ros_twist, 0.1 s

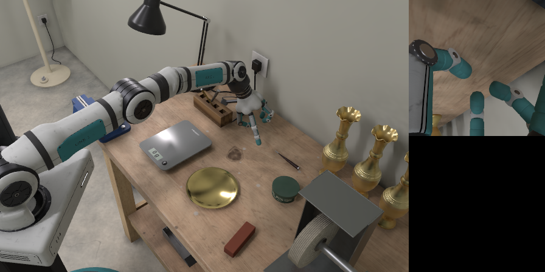R 653 587 32, 43 4 -90, 85 33 42, 30, tips 0 -23 133, 113 -37 129, 14 18 132, -13 19 133, -113 -36 129. Camera 574 -495 986, -9 72 -69, 99 11 0

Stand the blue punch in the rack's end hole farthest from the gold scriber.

twist: {linear: {x: 0.025, y: -0.022, z: -0.008}, angular: {x: 0.00, y: 0.00, z: 0.00}}
gripper: {position: 0.030}
thumb: {thumb_x: 0.000, thumb_y: 0.000, thumb_z: 0.000}
index: {index_x: 0.000, index_y: 0.000, index_z: 0.000}
middle: {middle_x: 0.000, middle_y: 0.000, middle_z: 0.000}
ring: {ring_x: 0.000, ring_y: 0.000, ring_z: 0.000}
little: {little_x: 0.000, little_y: 0.000, little_z: 0.000}
